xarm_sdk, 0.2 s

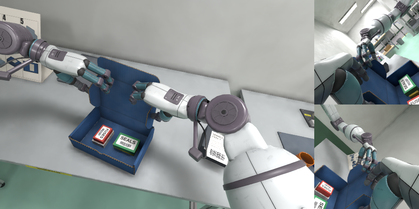R 760 -62 202, 24 48 -84, -3 87 49, 57, tips 21 20 153, 30 97 155, 6 97 155. L 740 113 202, 35 -41 -84, -18 86 -49, 58, tips 21 -19 153, 30 -97 155, 5 -98 154. Base. Camera 454 -207 599, 63 23 -74, 46 -88 13
right.set_servo_cartesian([760.4, -61.5, 201.7, 150.0, 12.8, 174.4])
right.set_gripper_position(406)
right.move_thumb(21.1, 20.2, 152.7)
right.move_index(30.2, 97.4, 155.2)
right.move_middle(5.5, 97.4, 155.0)
left.set_servo_cartesian([739.9, 113.2, 202.4, -150.0, 13.2, -160.8])
left.set_gripper_position(412)
left.move_thumb(21.1, -19.3, 153.5)
left.move_index(29.7, -97.0, 154.6)
left.move_middle(5.4, -97.6, 154.2)
base.move(0.0, 0.0, 0.0)

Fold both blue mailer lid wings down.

right.set_servo_cartesian([747.9, -62.3, 198.8, 149.0, 17.4, 174.9])
right.set_gripper_position(385)
right.move_thumb(22.3, 22.9, 153.2)
right.move_index(30.2, 97.3, 155.2)
right.move_middle(5.9, 97.4, 154.5)
left.set_servo_cartesian([728.0, 111.6, 199.8, -149.0, 17.4, -161.3])
left.set_gripper_position(389)
left.move_thumb(22.1, -22.1, 153.3)
left.move_index(29.8, -96.9, 154.6)
left.move_middle(5.4, -97.5, 154.2)
